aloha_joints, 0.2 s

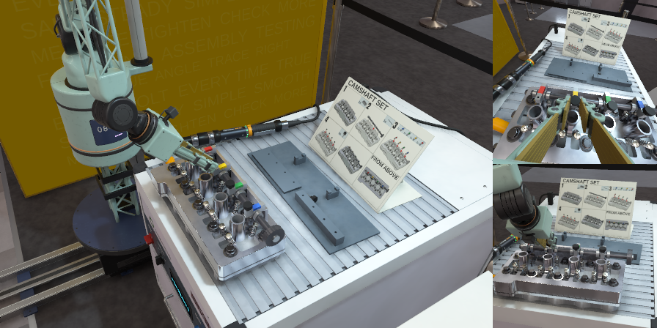R joints 5 40 125 71 46 -161, 651 176 197, 1 68 -73, 100 0 2, 24. Torso joints 143. Camera 1572 -217 995, -67 39 -63, 50 87 0
[0.089, 0.705, 2.178, 1.242, 0.804, -2.803, 0.14, 0.143]

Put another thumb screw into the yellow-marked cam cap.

[0.089, 0.703, 2.179, 1.242, 0.803, -2.802, 0.00, 0.143]
